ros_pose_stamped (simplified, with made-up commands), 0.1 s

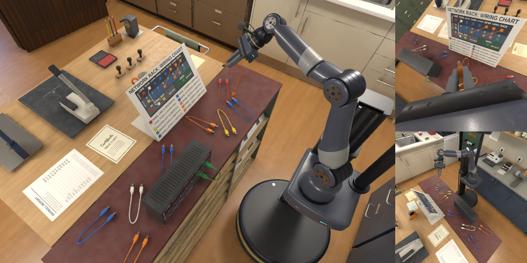R -33 -546 1256, 43 -51 -74, -77 -64 0, 13. Base. Camera 767 -166 2005, -48 -32 -82, -56 83 0
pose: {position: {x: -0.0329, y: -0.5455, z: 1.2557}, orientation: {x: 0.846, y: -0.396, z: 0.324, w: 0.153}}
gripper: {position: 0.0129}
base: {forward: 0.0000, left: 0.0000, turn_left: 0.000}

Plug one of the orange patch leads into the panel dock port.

gripper: {position: 0.0003}
base: {forward: -0.0001, left: 0.0000, turn_left: 0.000}
